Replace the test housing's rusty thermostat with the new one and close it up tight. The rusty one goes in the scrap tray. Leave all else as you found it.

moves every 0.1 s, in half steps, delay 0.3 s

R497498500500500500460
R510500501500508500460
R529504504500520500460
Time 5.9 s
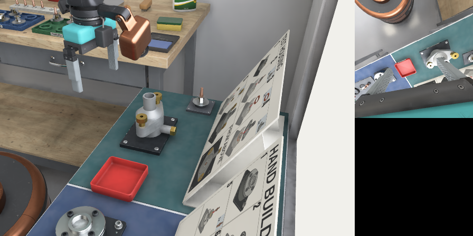C536 R458592416500600500548500588110

R547512507500542500466
R557520511500568500500
R559528512500588500500
R557532511500598500500
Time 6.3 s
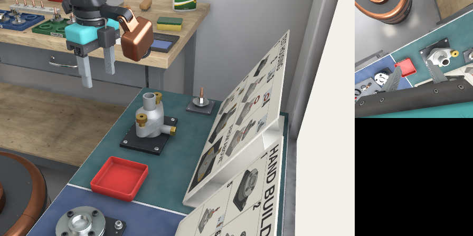C536 R461593416500600500556500583042

R556538510500602500500
R556544510500602500500
R553548510500602500500
R551552508500600500500
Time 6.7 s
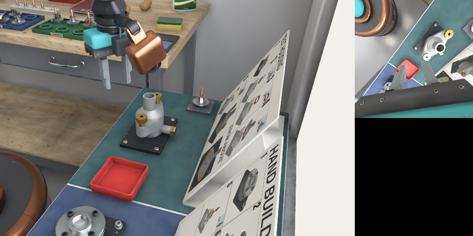C536 R471598418500600500588500547040

R541552508500584500500
R531554504499560499500
R517542502
R507526501500514500500
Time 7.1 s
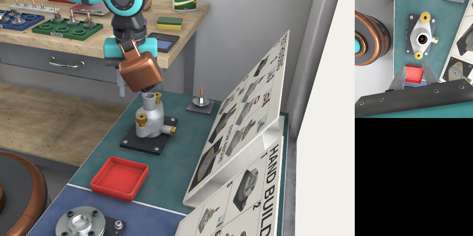C536 R479606419500600501600500495040

hold
R499500499501502499500
hold
hold
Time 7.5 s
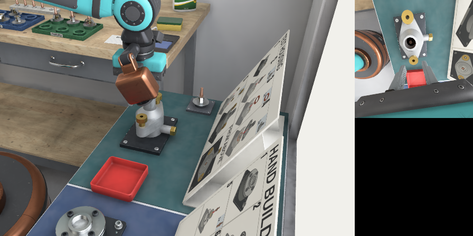C536 R482612420500600500598501481040

R497500500
R496514502
R496530502
R496542502
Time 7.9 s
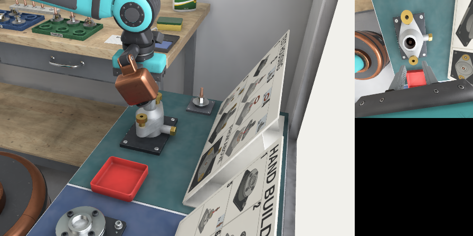C536 R482612420500600501598500480040

R497548503
R499542501
R499532501
R497518500
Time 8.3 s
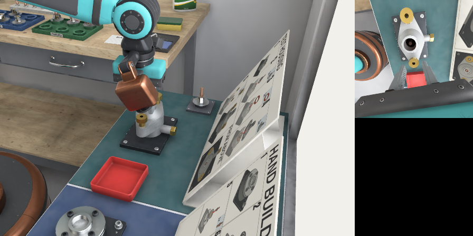C536 R481618420500600501598500480040

hold
hold
hold
R499498499500500500460
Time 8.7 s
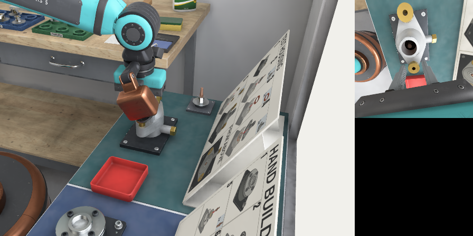C536 R481622420500600501598500480040

hold
R499498499
hold
hold
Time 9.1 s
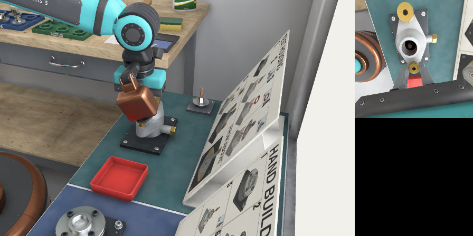C536 R481622420500600501598500480027

hold
R499498499500454500500
R499498499500408500500
R499496499499368499500
R499496499499354499500
R499496499499348499500
R499496499500348500500
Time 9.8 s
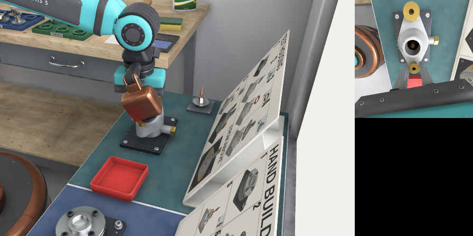C536 R481622420500600501600500506027

R499496499500346500500
R499496499501346499500
R499496499501346499500
R499496499501346499500
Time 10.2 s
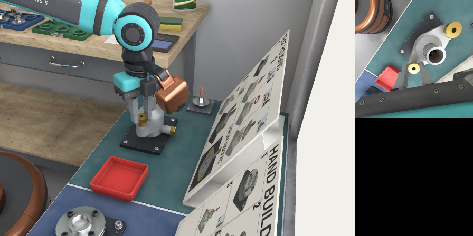C536 R481622420500600500565500576027

R500496500501346499500
R500496500501346499500
R499496501501348499500
R499496501501348499500
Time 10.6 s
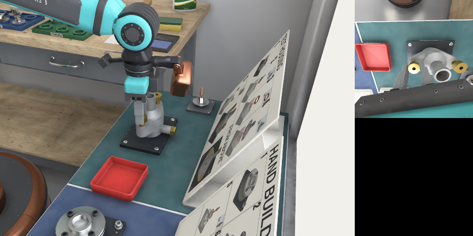C536 R481622420499600500488500599027

R499496501501346499500
R499496501500346500500
R497496503500346500500
R497496503500346500500
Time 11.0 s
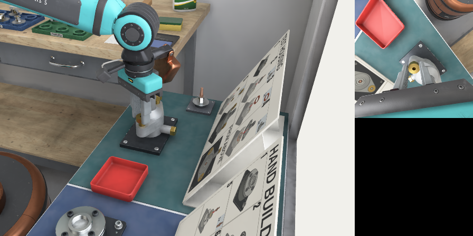C536 R481622419500600500419500559027

R497496503500346500500
R497496503500346500500
R496496504500346500500
R496496504500354500500
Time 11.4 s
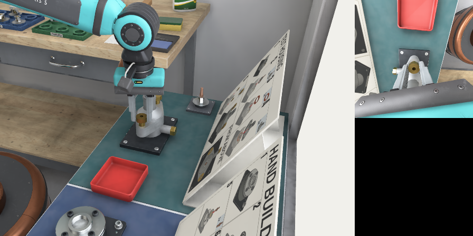C536 R481622419500600500402500480027

R495496503500392500500
hold
hold
hold
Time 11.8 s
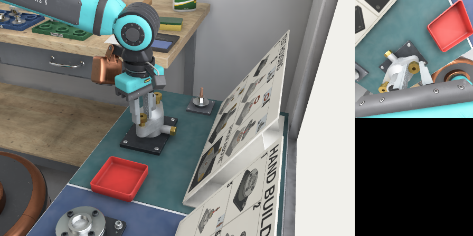C536 R481622419501600500447500415027

hold
R495496503501498501500
hold
hold
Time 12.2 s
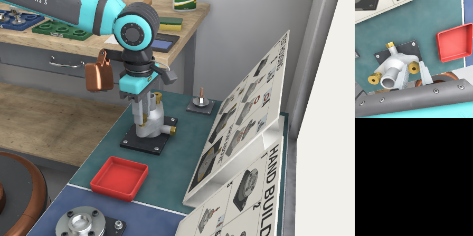C536 R481622419501600500462500407027

R497498500500500500500
hold
hold
hold
R499498499
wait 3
R497498500500508500514
R496498502501546501509
R493496502501590501500
R493496502501626501500
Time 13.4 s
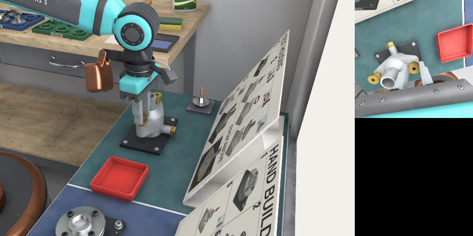C536 R481622419501600500463500407027

R494496500500644500500
R496496499500650500500
R497498500500652500500
R497496500500652500500
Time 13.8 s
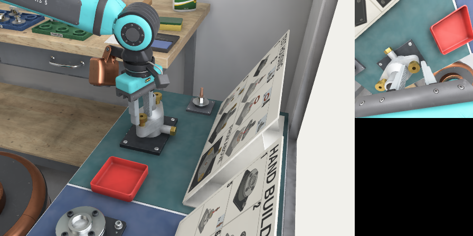C536 R481622420500600500426500433036

R497498500500652500500
R499496499501652499500
R499498499501652499500
R500498500501652499500
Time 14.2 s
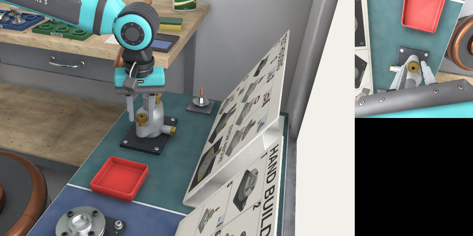C536 R481622420499600500400500509036

R499498501500650500500
R499496501500650500500
R497496500500652500500
R497496500499652499500
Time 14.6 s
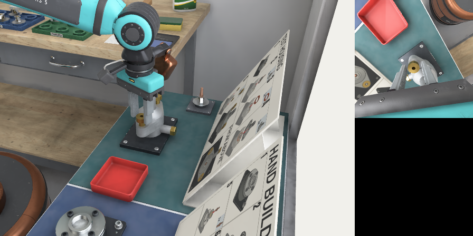C536 R481622420500600500439499579036

R497496497499652499500
R497498500500652500500
R497498500500652500500
R497498500500652500500
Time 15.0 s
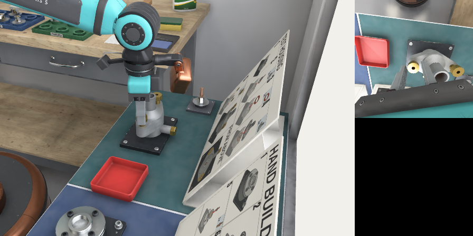C536 R481622420500600501516500599036

R497496500500652500500
R499496499500652500500
R499496499500652500500
R499498499500652500500
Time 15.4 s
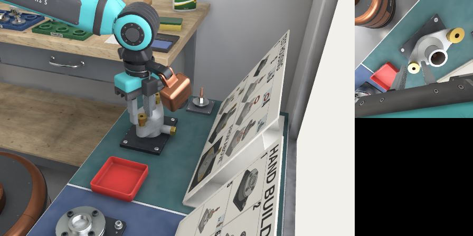C536 R481622420500600501583500555036

R499498499499652501500
R497498500499652501500
R497498500501652501500
R497498500500652500500
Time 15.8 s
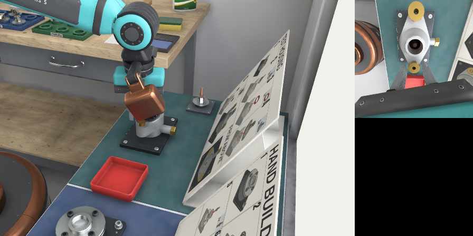C536 R481622420501600500597499476036

R499498499500644500500
R499498499500606500500
hold
hold
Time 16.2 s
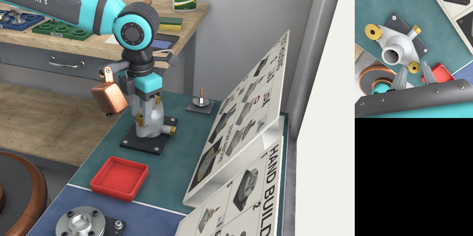C536 R481622420500600500549500413036

hold
hold
R497496500
R497496500500494500464
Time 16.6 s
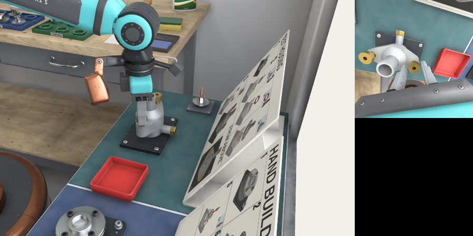C536 R481622420500600500515500401036

R497496500500456500500
R497496500500410500500
R497496500500372500500
R497496500500354500500
R497496500500348500500
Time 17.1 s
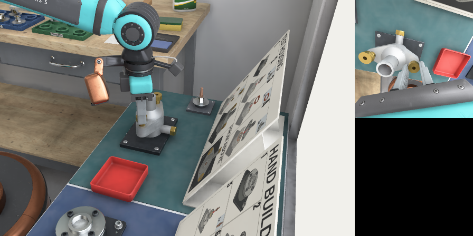C536 R481622420500600500524500403027

R497496500500348500500
R497496500500348500500
R497496500500348500500
R497496500500346500500
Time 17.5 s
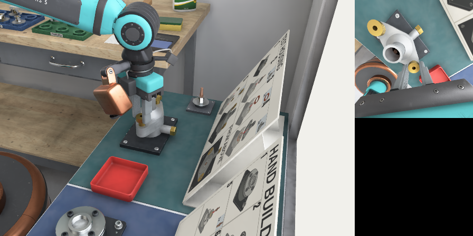C536 R481622420500600500585500447027

R497496500500346500500
R497496500500348500500
R497496500500348500500
R497496500500348500500
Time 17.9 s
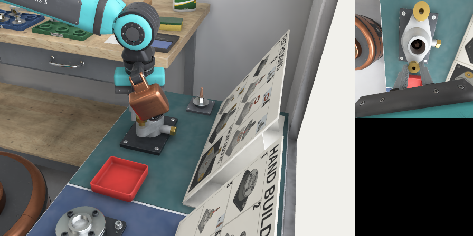C536 R481622420500600500597500526027

R497496500500348500500
R497496500500348500500
R497496500500348500500
R497496500500348500500
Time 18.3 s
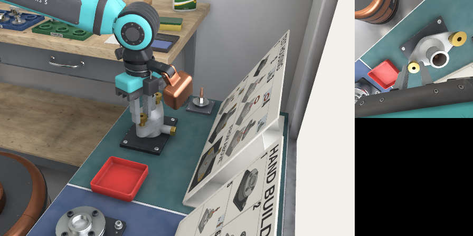C536 R481622420500600500547500588027

R497496500500348500500
R497496500500348500500
R497496500500348500500
R497496500500348500500
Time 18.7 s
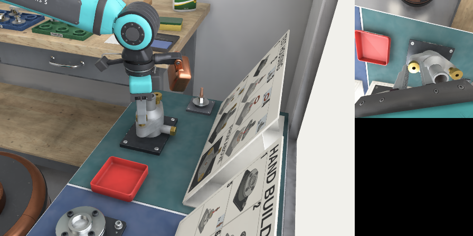C536 R481622420500600500467500594027

R497496500500348500500
R497496500500348500500
R497496500500348500500
R497496500500348500500
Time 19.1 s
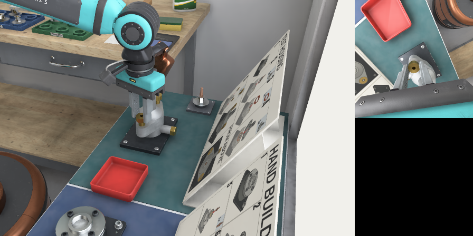C536 R481622420500600500408500540027

R497496500500348500500
R497498500500348500500
R497498500500356500500
R497498500500394500500
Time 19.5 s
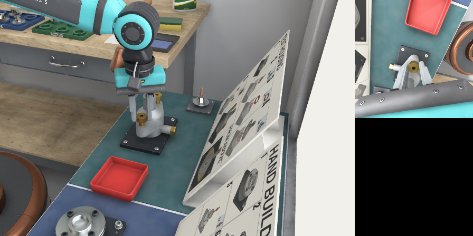C536 R481622420500600500408500460027

R497498500500438500500
hold
hold
hold
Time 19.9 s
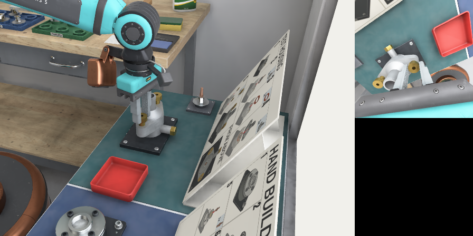C536 R481621420500600500457500410027

hold
R497498500500546500515
R497498500500592500509
R499498501500630500500
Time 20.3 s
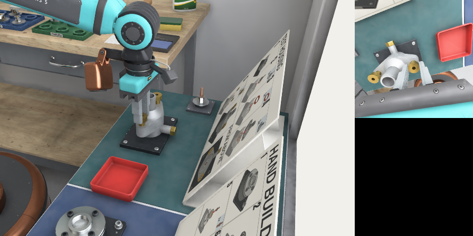C536 R481621420500600500463500407027

R499498501500646500500
R500498500500650500500
R499498499501652499500
R497498497501652499500
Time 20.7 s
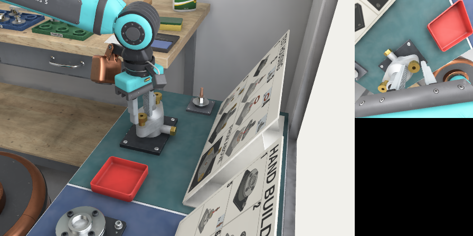C536 R481622420500600500420499441036

R496496499501652499500
R496496499500652500500
R497496500500652500500
R497498500500652500500
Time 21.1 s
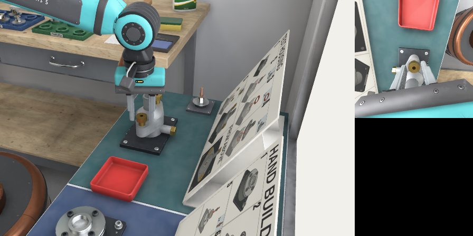C536 R481622420500600500402500519036

R499498499500652500500
R499496499500652500500
R499496499500652500500
R497496500499652499500
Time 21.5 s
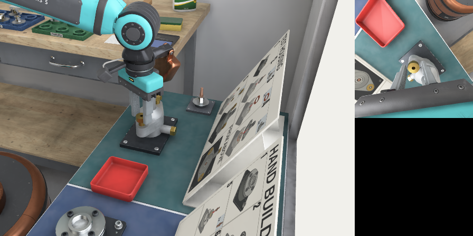C536 R481622420499600500447499585036

R497496500499652499500
R497496500499652499500
R497498500500652500500
R497498500500652500500
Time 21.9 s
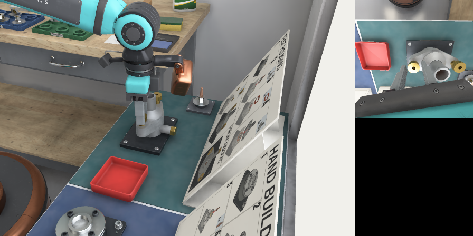C536 R481621420500600500526500596036

R497498500500650500500
R497496500500650500500
R497496500500652500500
R499498499500652500500
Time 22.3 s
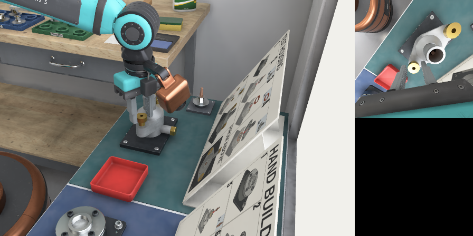C536 R481622420500600501589500546036

R499498499500652500500
R499498499500652500500
R499496499501652501500
R497496500501652501500
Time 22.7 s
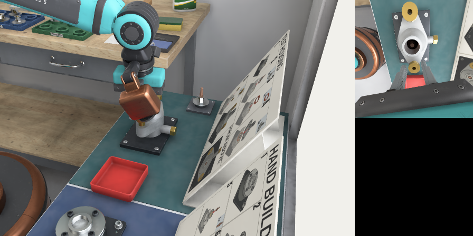C536 R481621420501600500594499467036

R497498500501644501500
R497498500500606500500
R497498500500562500500
hold
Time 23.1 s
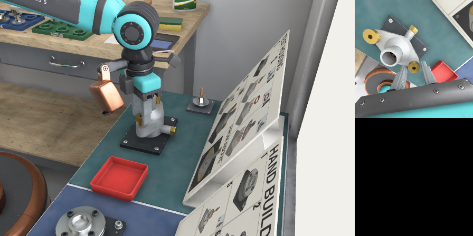C536 R481621420501600500540500408036

hold
hold
hold
R499496499500454500464
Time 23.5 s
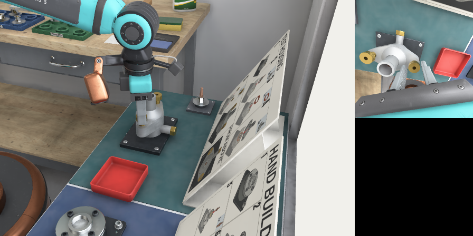C536 R481621420501600500514500401036

R499496499500408500500
R499496499500368500500
R497496500500354500500
R497496500500350500500
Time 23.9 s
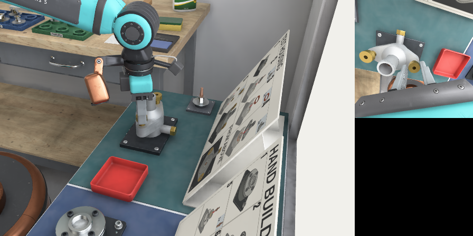C536 R481621420500600500531500405027

R497496500500348500500
R499496501500348500500
R499496501501348499500
R499498501501348499500
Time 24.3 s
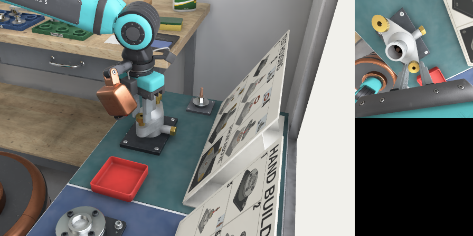C536 R481621420500600500590500456027

R497498500501348499500
R497498500501348499500
R497498500501348499500
R497498500500348500500
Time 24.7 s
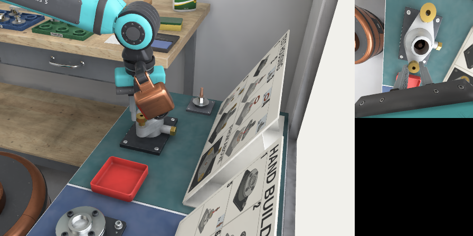C536 R481621420500600500593500536027

R499498501500348500500
R497498500500348500500
R497496500500348500500
R497498500500348500500
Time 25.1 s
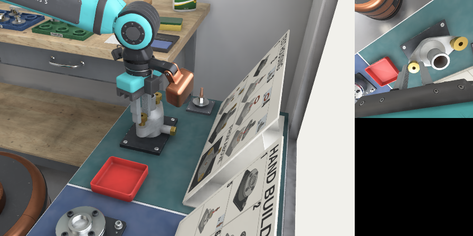C536 R481621420500600500537500593027

R497498500500348500500
R497498500500348500500
R497498500500348500500
R497498500500348500500
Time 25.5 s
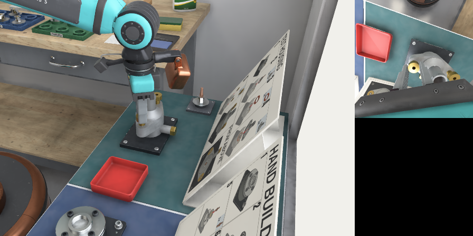C536 R481621420500600500457500590027

R499498499500348500500
R499498499500348500500
R499498499500348500500
R499498499500348500500
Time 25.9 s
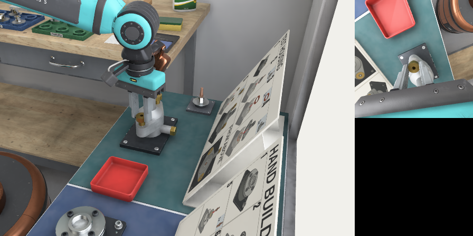C536 R481621420500600500405500530027

R499498499500348500500
R499498499499348499500
R499498499499356499500
R499498499499394499500
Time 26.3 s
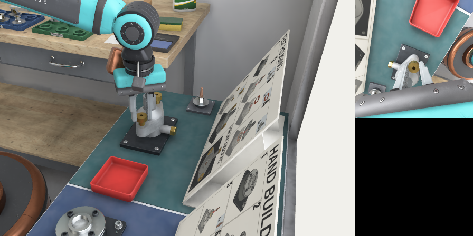C536 R481621420500600500413500451027

R499498499499438499500
hold
hold
R499498499500498500500
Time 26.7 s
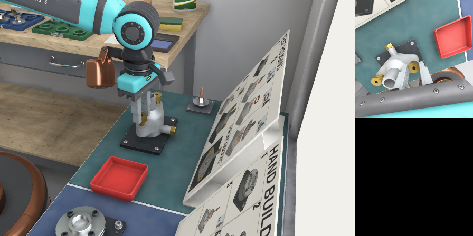C536 R481621420500600500460500408027

hold
hold
hold
hold
hold
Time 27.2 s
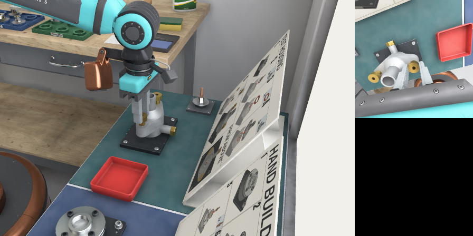C536 R481621420500600500463500407027

hold
R497498500500544500514
R497498500500588500510
R497496500500628500500
R497496500500644500500
R497496500500650500500
R499496499500650500500
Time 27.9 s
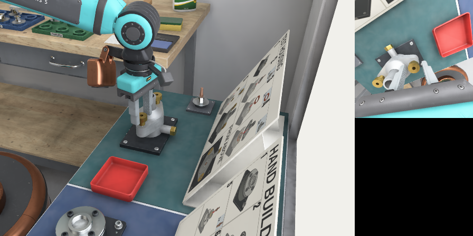C536 R481621420500600500434500425037

R499498499500652500500
R499498499500652500500
R497498500500652500500
R497498500500652500500
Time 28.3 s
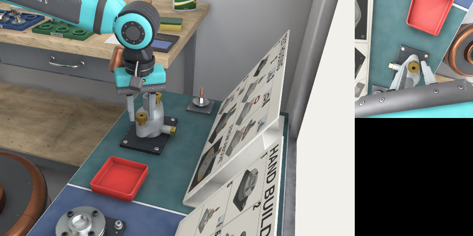C536 R481621420499600500400499496037

R497498500499652499500
R497496497499652499500
R497496497499652499500
R497496500501652499500
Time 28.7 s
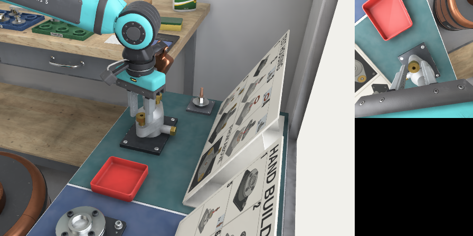C536 R481621420499600500429499571037

R497498500501652499500
R499498501500652500500
R497496500500650500500
R499496499499650501500
